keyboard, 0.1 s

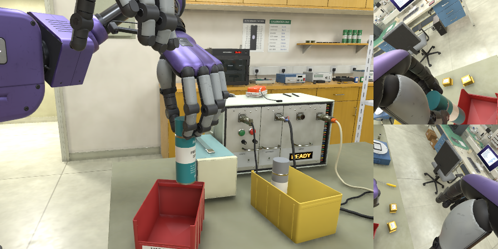R -116 -28 501, 0 100 0, 85 0 -53, 168, tips 26 -18 216, 37 182 218, 7 183 219, -22 184 213, -49 181 180. L -9 174 697, 2 100 0, -55 1 83, 41, tips 26 -47 217, 37 -114 220, 7 -115 219, -22 -109 213, -48 -112 191. Camera 503, 0 24 97, 100 0 0

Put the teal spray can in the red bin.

L> a7 f4 s2 x15
